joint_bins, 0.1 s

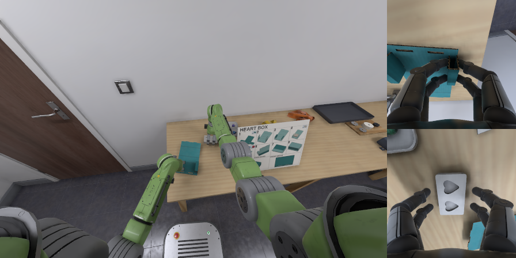R joints -4 39 20 29 146 107 -20, 654 -160 34, 0 0 -100, -98 18 0, 80, tips 18 -48 147, 18 48 146, -18 48 147, -18 -48 147. L joints -21 -45 73 66 18 -83 -53, 466 74 26, 41 -6 -91, 15 99 0, 13, tips 18 17 145, 18 -12 146, -18 -14 145, -18 15 146. Torso joints 732. Base. Head -3 49. Camera 111 -5 775, 65 -4 -76, -6 -100 0

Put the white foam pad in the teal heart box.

128 131 122 126 131 122 131 163 128 128 128 128 128 128 128 128 128 128 128 128 128 128 128 128 128 128 128 0 128 128 128 128 128 128 128 128 128 128 128 128 128 128 128 128 128 128
